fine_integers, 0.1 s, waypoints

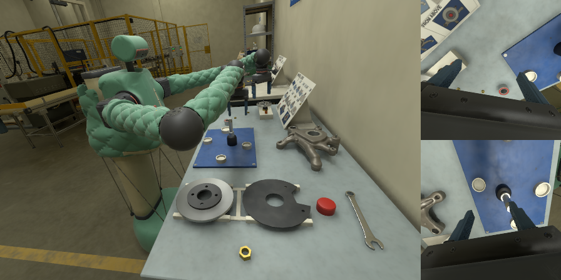R 631 -54 201, 0 0 -100, -100 -5 0, 70. L 754 205 220, -1 0 -100, -73 -69 1, 110. Base. Camera 729 -973 535, -24 86 -45, 97 21 -12
63129,-5360,20109,22794,-21591,-33,6992,75384,20541,22030,28810,-12425,-92,11000,0,0,0

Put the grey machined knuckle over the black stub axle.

71025,-8499,20250,22625,-21868,7,6992,79536,17607,22218,28595,-13079,-36,11000,11,0,0
